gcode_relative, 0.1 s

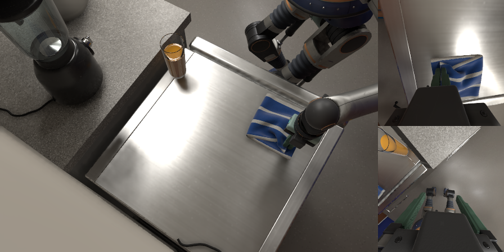R 411 16 256, 0 0 -100, 0 -100 0, 80. L 294 550 21, 11 -10 -99, 73 -66 14, 3. Camera 550 845 941, 0 -41 -91, -98 19 -9

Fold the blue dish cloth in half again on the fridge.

T2 G91 G1 X-1.4 Y1.3 Z-0.2 A0.0 B0.0 C0.0 S5.4
